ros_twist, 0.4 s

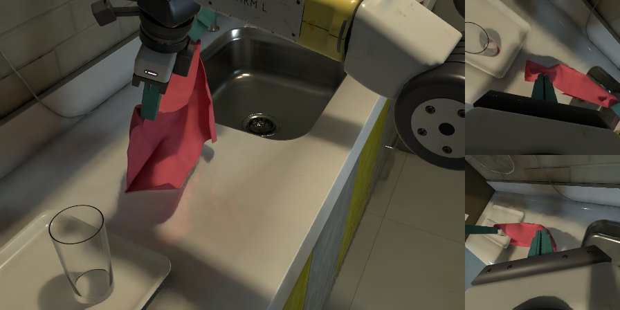R 881 -148 264, 47 50 -72, 57 -80 -19, 2. L 839 60 229, 32 -9 -94, 32 -93 20, 2. Camera 431 575 654, 35 -69 -63, -89 -46 0

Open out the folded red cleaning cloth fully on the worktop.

right_twist: {linear: {x: 0.040, y: -0.052, z: 0.073}, angular: {x: 0.40, y: 0.00, z: -0.50}}
right_gripper: {position: 0.000}
left_twist: {linear: {x: 0.106, y: 0.044, z: 0.123}, angular: {x: 0.50, y: -0.60, z: -0.59}}
left_gripper: {position: 0.000}
